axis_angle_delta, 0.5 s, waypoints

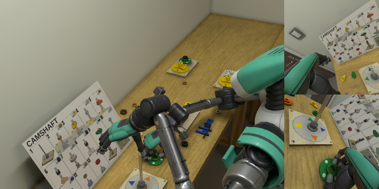R 474 171 4, 0 0 -100, 64 77 0, 17, tips 17 24 106, 17 68 108, 6 45 63, -10 43 56, -22 41 51. L 408 433 303, 0 0 -100, -97 -26 0, 96, tips 15 12 123, 21 -106 124, 4 -106 125, -13 -107 122, -28 -104 102. Base. Camera -103 1050 1059, 47 -67 -57, -83 -55 -4

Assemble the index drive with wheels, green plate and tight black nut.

right position: -0.1 -0.1 1.6; gripper: 0.2; thumb: 0.0 0.3 -0.1; index: 0.1 -0.6 -0.2; middle: 0.0 0.0 0.0; ring: 0.0 0.0 0.0; little: 0.0 0.0 0.0
left position: 0.0 0.0 0.0
base: 0.0 0.0 0.0
